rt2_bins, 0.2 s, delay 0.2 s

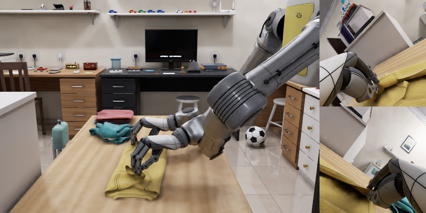R 662 -101 794, 60 -3 -80, 80 -4 60, 0, tips 18 46 133, 25 60 135, 7 59 134, -11 55 132. L 634 154 804, 51 23 -83, -76 -34 -56, 0, tips 18 -46 132, 25 -60 135, 7 -60 134, -11 -56 132. Base. Camera 562 1057 1222, 1 -97 -24, -100 -1 0

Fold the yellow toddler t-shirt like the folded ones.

0 125 128 128 128 132 128 255 127 122 130 129 132 130 128 130 130 128 131 128 125 126 128 126 131 129 255 127 134 130 128 124 129 127 126 129 128 126 128 128 128 128
